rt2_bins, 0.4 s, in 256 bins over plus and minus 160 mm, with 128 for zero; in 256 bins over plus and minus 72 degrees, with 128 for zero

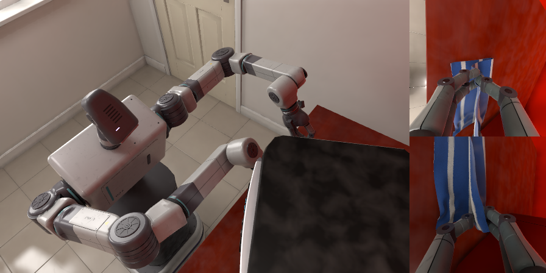R 598 306 968, 55 35 -76, 77 13 62, 0, tips 0 -5 146, 12 3 147, -12 5 147. L 554 502 973, 51 9 -86, 85 13 52, 0, tips 0 3 146, 12 -4 146, -12 -4 147. Camera 763 -191 1868, -46 42 -78, 75 65 -9

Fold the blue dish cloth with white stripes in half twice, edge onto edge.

0 118 127 115 125 132 127 255 128 128 128 128 128 128 128 128 128 113 126 112 127 129 128 255 128 128 128 128 128 128 128 128 128
